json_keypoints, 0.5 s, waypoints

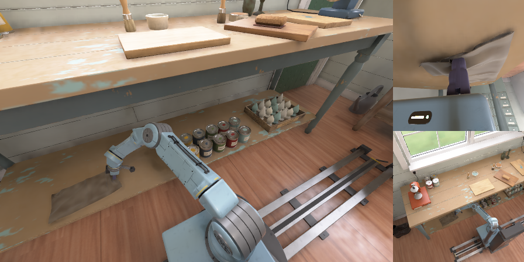R 607 398 218, 3 37 -93, -100 9 0, 0. Base. Camera 14 149 1015, 64 -31 -70, -43 -90 0
{"arm": {"points": [603.5, 354.1, 329.7, 616.9, 397.4, 218.2, 597.0, 399.2, 218.2]}, "base": [0.0, 0.0, 0.000]}

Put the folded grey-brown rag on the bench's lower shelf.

{"arm": {"points": [603.6, 355.0, 326.4, 617.0, 398.3, 214.8, 597.1, 400.1, 214.9]}, "base": [0.0, 0.1, 0.000]}
